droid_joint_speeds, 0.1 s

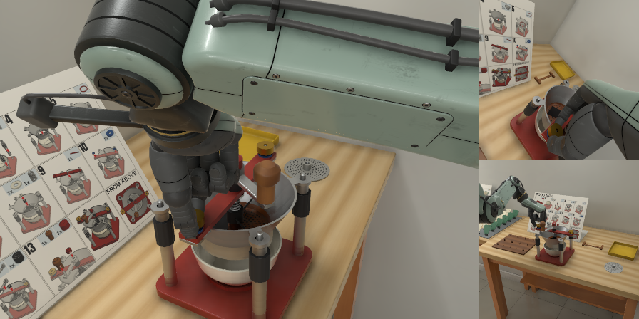R joints -28 30 69 -37 -97 83, 668 171 188, -1 0 -100, 48 -88 0, 8, tips 20 37 148, 21 76 150, 8 51 86, -13 48 76. Torso joints 840. Base. Camera 387 444 482, 53 -68 -50, -80 -61 -2

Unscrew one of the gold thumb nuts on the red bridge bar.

[0.14, -0.37, 0.60, 0.32, 0.65, -1.38, 1.00, -0.004, 0.010, -0.003, 0.000, 0.000, 0.000, 0.000, -0.006, -0.014, 0.000, 0.000, 0.000, 0.001, 0.000, 0.000, 0.00]
